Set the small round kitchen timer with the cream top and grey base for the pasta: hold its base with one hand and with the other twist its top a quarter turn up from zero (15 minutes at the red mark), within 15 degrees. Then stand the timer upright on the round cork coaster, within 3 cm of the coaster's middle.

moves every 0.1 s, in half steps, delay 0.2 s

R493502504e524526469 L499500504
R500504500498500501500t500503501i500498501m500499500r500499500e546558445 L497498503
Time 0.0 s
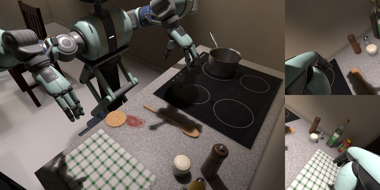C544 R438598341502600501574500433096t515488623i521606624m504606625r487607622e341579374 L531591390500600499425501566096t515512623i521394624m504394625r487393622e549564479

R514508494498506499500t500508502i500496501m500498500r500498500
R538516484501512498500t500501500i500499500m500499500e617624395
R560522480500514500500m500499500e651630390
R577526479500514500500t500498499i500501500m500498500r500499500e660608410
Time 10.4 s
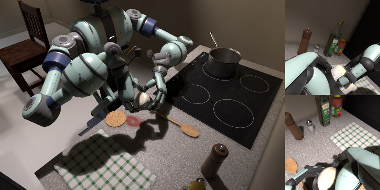C544 R495618366548582533482546413055t515512624i522581626m504582625r488576622e407606346 L499624369431555453444502583056t516487624i521416625m504417625r488423622e554621484

Lt500479496
Lt500480497
R498498501500500500500
hold
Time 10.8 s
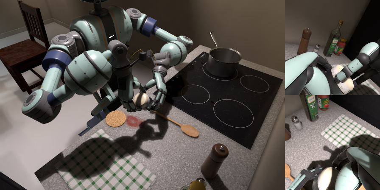C544 R495618366548582533468551420055t515512624i522581626m504582625r488576622e409601346 L499624369431555453444502583055t516486624i521416625m504416626r488423622e553621484

Lt500486498i500510499m500507499
R498496501e506496500 Lt500495500i500503500m500502500
Re504492499 L497494503t500501500i500499500m500499500
R496496501 Lr500499500
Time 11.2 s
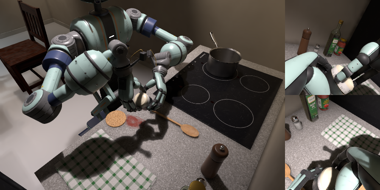C544 R495618366548582532468550420055t515512624i522581626m504582625r488576622e410601346 L499624369431555453444502583056t516487624i521416625m504416626r488423622e554621484

Li500499500m500499500r500498500
Lt500501500m500499500
Rt503526495i498484497 L498498506t500503500i500497500m500497500r500496500
L512486516t500509500i500493500m500494500r500491500
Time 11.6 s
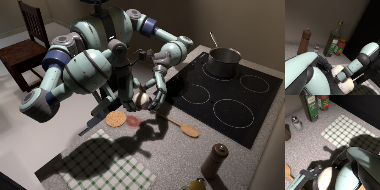C544 R495617366548582532468550420055t515512624i522582626m504582625r488576622e409599346 L499623369431555453444502583060t516489624i521414625m504414626r488422622e554621484

L529472527t499511500i500490500m500491500r500486500
R489498509496500505500e514492502 L547456537t499511500i500490500m500490500r500485500
R475498514492502512500e510480501 L558448544t500510500i500491500m500490500r500487500e513474527
R454500520486502519500e502464501 L559442547t500510499i500491498m500490499r500489500e524458547
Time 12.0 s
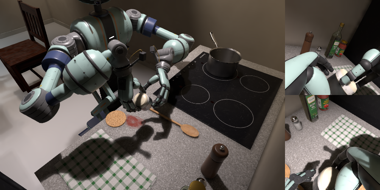C544 R495618366547582532468550420055t516512624i521582625m504582625r488576622e409599346 L503619372432555453444502583077t515498625i521405626m504407626r488411622e556619487

R434508526484502526500e494454500 L552450544t500510498m500492499r500491500e522456544
R424508530483502528500e489440503 L538450532r500493500e512468529
R424516532481502528500e492434506 L521470521
R429530529481502528500e500440508 L510488509t500501500
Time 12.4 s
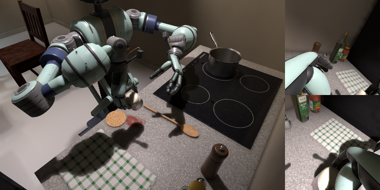C544 R484619370534591522460536416055t516512624i521582625m504582625r488576622e407592346 L516608381432555452444503583096t515510623i521398625m504395625r488396622e561610498

R434542526483502528500e510456507
R452556521483502528500t500526495i499484498e534474506 L498498501
R466568517483502528500e556486508
R481570513487500523500e562490510
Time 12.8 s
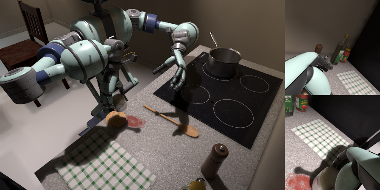C544 R469628374515598509453515413055t516512624i521582625m504582625r488576622e405579347 L518605383431555453444502583096t515513623i521398626m504394625r488394622e562608501

R493562510491500516500e555488510
R498542506493500508500e541490508
R497526503e524496505
R498514501e512496503
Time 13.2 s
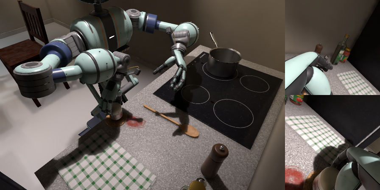C544 R465642376500600500451500413055t515512624i521582625m504582625r488576622e415575349 L518605383431555453444502583096t515512623i521398626m504394625r488394622e562608501

R498508501e510496503
R499502504e506500500
Re506502500
hold
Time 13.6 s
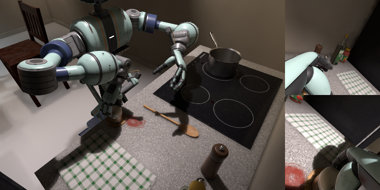C544 R465645375499600499451499413055t515512624i521582625m504582625r488576622e417573350 L518605383431555453444502583096t515512623i521398626m504394625r488394622e562608501

hold
Rt500519497i499488499m501493499e508498502
R499498504t500507500i500496500m501497500
R499496504t500499500i500501500m500501500
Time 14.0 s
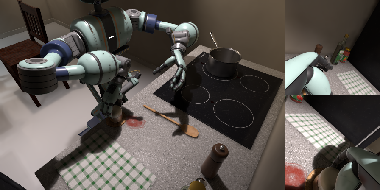C544 R465645376499600499451499413055t515512624i521582625m504582625r488576622e418572350 L518605383431555453444502583096t515512623i521398626m504394625r488394622e562608501

Rr500501500
Ri500501500m500501500r500502500
R498496501t500499500i500501500m500501500e506496502
R497486503t500498500i500503500m500503500r500504500e504478507
R499470504t500493500i500506500m500506500r500509500e502460513
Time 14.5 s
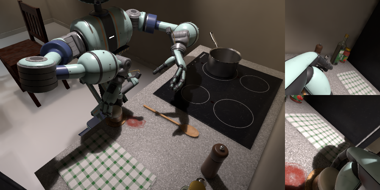C544 R465645376499600499451499413059t515510624i521584625m504584626r488577622e418571351 L518605383431555453444502583096t515512623i521398626m504394625r488394622e562608501

R500444506t500490500i500509500m500509500r500514500e497438524
R503424509t500490500i500510500m500510500r500514500e492420533
R506416514t500491500i500511500m500511500r500513500e492416541
R506418516t500491500i500510500m500511500r500511500e493432538
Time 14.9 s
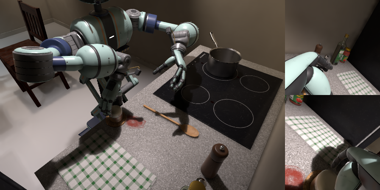C544 R465639376499600499451499413071t515504625i521590625m504590626r488586622e417561354 L518605383431555453444502583096t515512623i521398626m504394625r488394622e562608501

R506436516t500490499i500509499m500510500r500511500e499460525
R505460512502500501500r500508500e505476518
R502482507e510490509
Re512500501
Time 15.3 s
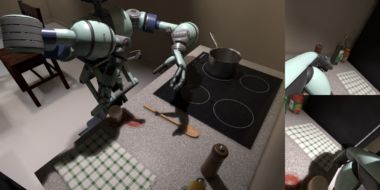C544 R466623379499600499451498413096t515491624i521604625m504603626r488602622e413546362 L518605383431555453445502583096t515512623i521398626m504394625r488394622e562608501

hold
hold
hold
hold
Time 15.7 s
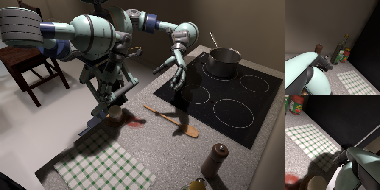C544 R467621379499600499451499413096t515488623i521604625m504606626r488607622e413543364 L518605383431555453444502583096t515512623i521398626m504394625r488394622e562608501

hold
hold
hold
hold
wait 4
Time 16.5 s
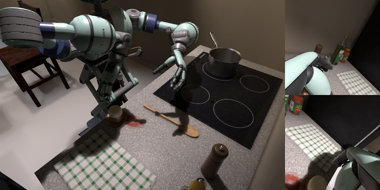C544 R467621379499600499451499413096t515488623i521604625m504606626r488607622e413543364 L518605383431555453444502583096t515512623i521398626m504394625r488394622e562608501

hold
hold
hold
hold
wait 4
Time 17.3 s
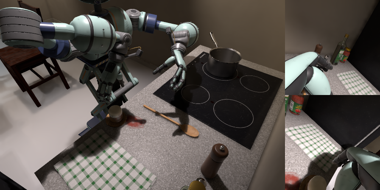C544 R467621379499600499451499413096t515488623i521604625m504606626r488607622e413543364 L518605383431555453444502583096t515512623i521398626m504394625r488394622e562608501

hold
hold
hold
hold
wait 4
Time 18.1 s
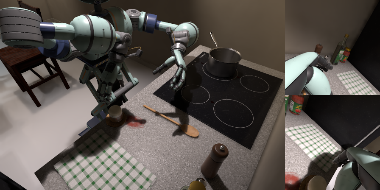C544 R467621379499600499451499413096t515488623i521604625m504606626r488607622e413543364 L518605383431555453444502583096t515512623i521398626m504394625r488394622e562608501

hold
hold
hold
hold
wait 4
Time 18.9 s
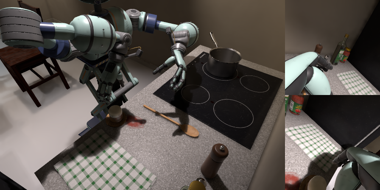C544 R467621379499600499451499413096t515488623i521604625m504606626r488607622e413543364 L518605383431555453444502583096t515512623i521398626m504394625r488394622e562608501

hold
hold
hold
hold
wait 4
